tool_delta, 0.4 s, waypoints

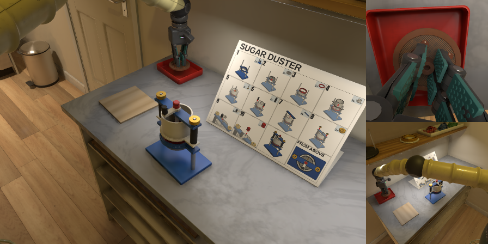R -14 610 1120, 0 100 0, -94 0 -34, 13. Base. Camera 680, 0 65 76, 100 0 0

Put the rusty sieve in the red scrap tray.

R501499500500500501494 B500500500
